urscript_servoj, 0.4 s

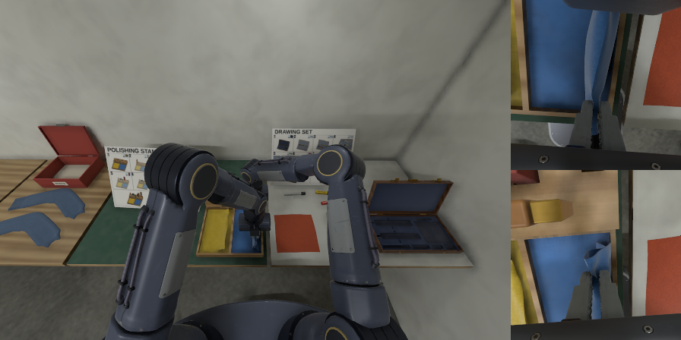R joints -5 65 21 77 -49 58 -127, 541 -40 95, 0 -4 -100, -7 -100 4, 8. L joints -38 58 -11 100 -11 33 37, 411 -32 95, -1 -3 -100, -7 -100 3, 7. Torso joints 596. Base. Camera 55 -7 812, 70 -5 -71, -7 -100 0
servoj([-0.0886, 1.1321, 0.3613, 1.3432, -0.8559, 1.0184, -2.2216]) # right
rq_move(236) # right
servoj([-0.6708, 1.0058, -0.1925, 1.7493, -0.1910, 0.5752, 0.6498]) # left
rq_move(238) # left
set_torso([0.596])
set_base([0.000, 0.000, 0.0000])

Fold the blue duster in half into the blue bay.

servoj([-0.2407, 1.2887, 0.2919, 1.1735, -0.8890, 1.1323, -2.1432]) # right
servoj([-0.4237, 0.9819, -0.0943, 1.8525, -0.1884, 0.3825, 0.4743]) # left
rq_move(242) # left
